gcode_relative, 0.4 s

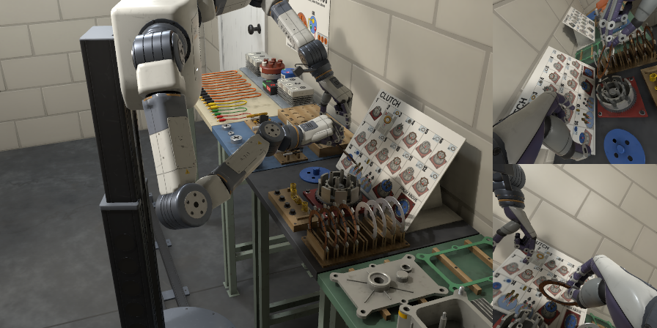R 500 -36 1093, 62 38 -69, 68 18 71, 0, tips 15 40 124, 23 53 125, 6 54 125, -10 42 56, -22 42 51. L 532 172 1062, 0 0 -100, -76 64 0, 50, tips 15 -2 125, 15 -92 126, 7 -43 74, -10 -41 66, -22 -39 59. Base. Camera 290 -1412 1746, -2 89 -46, 100 1 -2

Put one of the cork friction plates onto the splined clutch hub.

T1 G91 G1 X-5.1 Y19.5 Z-17.1 A0.7 B-10.7 C-2.5 S0.0
T2 G91 G1 X0.0 Y0.0 Z0.0 A0.0 B0.0 C0.0 S50.6
